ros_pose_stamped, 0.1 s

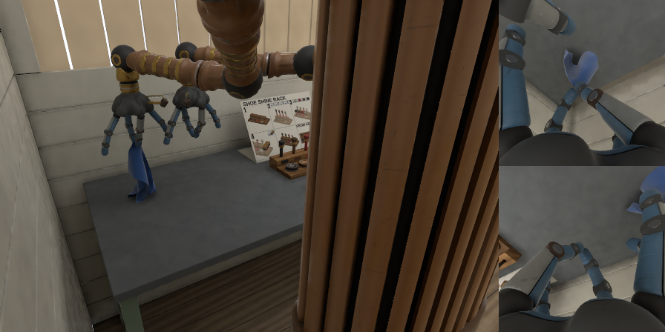R 746 43 236, 0 0 -100, 96 28 0, 0, tips 0 -9 179, 122 0 175, 0 6 179, -120 0 174. L 750 248 237, 0 0 -100, -98 -18 0, 1, tips 0 -5 177, 120 0 176, 0 -25 176, -116 0 177. Base. Camera -368 453 640, 78 -46 -42, -51 -86 -1
right_pose: {position: {x: 0.7463, y: 0.0426, z: 0.2355}, orientation: {x: -0.599, y: -0.801, z: 0.000, w: 0.002}}
right_gripper: {position: 0.0000}
right_thumb: {thumb_x: 0.0000, thumb_y: -0.0085, thumb_z: 0.1787}
right_index: {index_x: 0.1220, index_y: -0.0002, index_z: 0.1746}
right_middle: {middle_x: -0.0001, middle_y: 0.0058, middle_z: 0.1787}
right_ring: {ring_x: -0.1205, ring_y: 0.0001, ring_z: 0.1742}
left_pose: {position: {x: 0.7500, y: 0.2482, z: 0.2368}, orientation: {x: -0.767, y: 0.642, z: -0.001, w: 0.002}}
left_gripper: {position: 0.0008}
left_thumb: {thumb_x: 0.0000, thumb_y: -0.0047, thumb_z: 0.1768}
left_index: {index_x: 0.1202, index_y: -0.0001, index_z: 0.1757}
left_middle: {middle_x: 0.0002, middle_y: -0.0251, middle_z: 0.1765}
left_ring: {ring_x: -0.1157, ring_y: -0.0003, ring_z: 0.1770}
base: {forward: 0.0000, left: 0.0000, turn_left: 0.000}

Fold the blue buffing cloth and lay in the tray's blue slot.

right_pose: {position: {x: 0.7465, y: 0.0426, z: 0.2355}, orientation: {x: -0.599, y: -0.801, z: 0.000, w: 0.002}}
right_thumb: {thumb_x: 0.0000, thumb_y: 0.0009, thumb_z: 0.1733}
right_index: {index_x: 0.1196, index_y: -0.0002, index_z: 0.1753}
right_middle: {middle_x: -0.0001, middle_y: -0.0084, middle_z: 0.1696}
right_ring: {ring_x: -0.1165, ring_y: 0.0001, ring_z: 0.1767}
left_pose: {position: {x: 0.7501, y: 0.2483, z: 0.2368}, orientation: {x: -0.767, y: 0.642, z: -0.001, w: 0.002}}
left_gripper: {position: 0.0000}
left_thumb: {thumb_x: 0.0000, thumb_y: -0.0077, thumb_z: 0.1745}
left_index: {index_x: 0.1203, index_y: -0.0001, index_z: 0.1757}
left_middle: {middle_x: -0.0004, middle_y: -0.0175, middle_z: 0.1729}
left_ring: {ring_x: -0.1165, ring_y: -0.0003, ring_z: 0.1771}
base: {forward: 0.0002, left: 0.0000, turn_left: 0.000}
